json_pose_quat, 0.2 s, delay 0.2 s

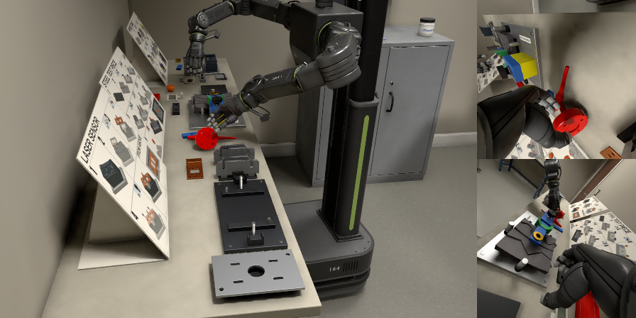R 474 -224 122, 0 1 -100, 33 94 0, 48, tips 12 9 104, 18 70 105, 3 70 105, -10 71 102, -23 72 92. L 489 223 59, 80 26 -54, -4 92 38, 43, tips 13 -12 104, 18 -67 105, 4 -68 105, -10 -68 103, -23 -69 92. Base. Camera 705 1520 644, -19 -86 -47, -98 22 0
{"right": {"position": [0.474, -0.224, 0.122], "rotation": [0.003, -0.167, -0.986, -0.002], "gripper": 0.048, "thumb": [0.012, 0.009, 0.104], "index": [0.018, 0.070, 0.105], "middle": [0.003, 0.070, 0.105], "ring": [-0.010, 0.071, 0.102], "little": [-0.023, 0.072, 0.092]}, "left": {"position": [0.489, 0.223, 0.059], "rotation": [0.442, 0.068, 0.875, 0.183], "gripper": 0.043, "thumb": [0.013, -0.012, 0.104], "index": [0.018, -0.067, 0.105], "middle": [0.004, -0.068, 0.105], "ring": [-0.010, -0.068, 0.103], "little": [-0.023, -0.069, 0.092]}, "base": [0.000, 0.000, 0.000]}

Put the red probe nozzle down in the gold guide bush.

{"right": {"rotation": [0.003, -0.167, -0.986, -0.003], "gripper": 0.049, "little": [-0.023, 0.071, 0.092]}, "left": {"position": [0.497, 0.226, 0.053], "gripper": 0.036, "thumb": [0.013, -0.013, 0.104], "index": [0.018, -0.065, 0.106], "middle": [0.004, -0.065, 0.105], "ring": [-0.010, -0.066, 0.103], "little": [-0.023, -0.067, 0.092]}}
